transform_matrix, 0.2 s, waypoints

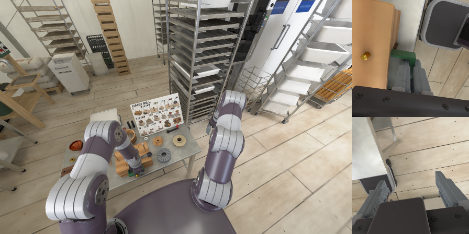R 398 -503 165, 0 0 -100, 0 -100 0, 94. L 354 78 75, -2 0 -100, -100 -2 2, 9. Base. Camera 16 -32 883, 63 -27 -73, -39 -92 0
right matrix: 1.000 0.000 -0.002 0.398 0.000 -1.000 0.001 -0.503 -0.002 -0.001 -1.000 0.165; gripper: 0.094
left matrix: 0.020 -1.000 -0.022 0.354 -1.000 -0.020 0.005 0.078 -0.005 0.022 -1.000 0.075; gripper: 0.009
base: 0.000 0.000 0.000

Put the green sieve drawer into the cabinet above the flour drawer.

right matrix: 1.000 0.000 -0.001 0.398 0.000 -1.000 0.001 -0.504 -0.001 -0.001 -1.000 0.165
left matrix: 0.017 -1.000 -0.012 0.360 -1.000 -0.017 0.006 0.076 -0.006 0.012 -1.000 0.076; gripper: 0.000
